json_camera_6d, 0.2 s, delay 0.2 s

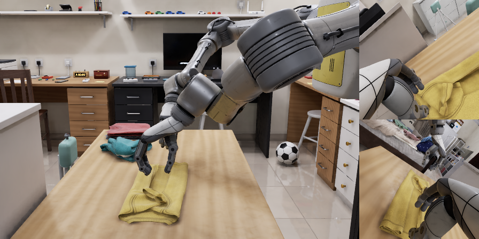R -25 84 1226, -3 100 6, -19 6 -98, 45, tips 14 20 134, 25 81 136, 6 81 135, -11 82 131. L -57 127 933, 0 97 23, 100 1 -2, 33, tips 14 -26 134, 25 -75 135, 7 -76 135, -11 -76 131. Base. Camera 1222, 0 -97 -24
{"right": {"position": [-0.025, 0.084, 1.226], "rotation": [0.981, 0.045, -0.191, -0.193, 0.057, -0.979], "gripper": 0.045, "thumb": [0.014, 0.020, 0.134], "index": [0.025, 0.081, 0.136], "middle": [0.006, 0.081, 0.135], "ring": [-0.011, 0.082, 0.131]}, "left": {"position": [-0.057, 0.127, 0.933], "rotation": [0.023, -0.230, 0.973, 1.000, 0.007, -0.022], "gripper": 0.033, "thumb": [0.014, -0.026, 0.134], "index": [0.025, -0.075, 0.135], "middle": [0.007, -0.076, 0.135], "ring": [-0.011, -0.076, 0.131]}, "base": [0.000, 0.000, 0.000]}

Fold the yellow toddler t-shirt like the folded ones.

{"right": {"position": [-0.025, 0.085, 1.224], "rotation": [0.981, 0.045, -0.191, -0.193, 0.061, -0.979], "gripper": 0.045, "thumb": [0.014, 0.020, 0.134], "index": [0.025, 0.080, 0.136], "middle": [0.006, 0.081, 0.135], "ring": [-0.011, 0.081, 0.131]}, "left": {"position": [-0.058, 0.129, 0.931], "rotation": [0.023, -0.234, 0.972, 1.000, 0.006, -0.022], "gripper": 0.033, "thumb": [0.014, -0.026, 0.134], "index": [0.025, -0.075, 0.135], "middle": [0.007, -0.076, 0.135], "ring": [-0.011, -0.076, 0.131]}, "base": [0.017, 0.023, -0.003]}
